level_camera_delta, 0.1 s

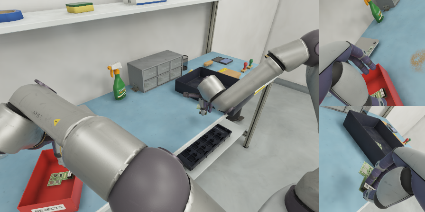R 199 525 696, 4 99 11, 28 -11 95, 9, tips 17 40 136, 24 65 138, 5 65 138, -13 60 134. L -283 437 379, 0 100 5, 20 5 -98, 62, tips 17 -12 137, 26 -91 138, 5 -91 138, -15 -91 134. Camera 616, -1 58 82, 100 1 0

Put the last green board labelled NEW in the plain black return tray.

R533475536500500500491t502519493i499489496m500492496r500500500 L500500500500500500501t500500500i500500500m500500500r500500500
